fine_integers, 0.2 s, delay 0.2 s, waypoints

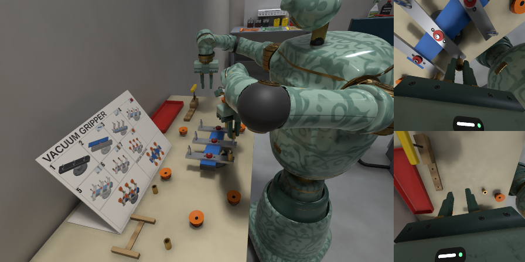R 358 -360 180, 1 -1 -100, -95 31 -1, 28. L 339 -3 130, 0 -1 -100, -98 -17 0, 17. Base. Camera 545 597 566, -10 -83 -55, -98 17 -7
35806,-35996,18022,-18455,25417,-163,2842,33851,-260,12972,24011,-20125,76,1668,0,0,0

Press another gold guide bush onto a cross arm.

35819,-35966,17987,-18448,25428,-132,2746,33859,-192,9479,24004,-20125,-103,0,18,-20,13
